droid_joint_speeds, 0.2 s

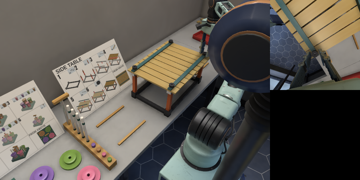R joints 90 70 87 53 -72 99 -111, 324 -567 229, 0 0 -100, 97 -26 0, 34. Torso joints 346. Base. Camera -75 485 880, 49 -55 -67, -75 -67 0

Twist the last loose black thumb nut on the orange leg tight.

[0.00, 0.00, -0.01, 0.00, 0.00, 0.00, -0.02, 1.00, 0.000, 0.000, 0.000, 0.00]
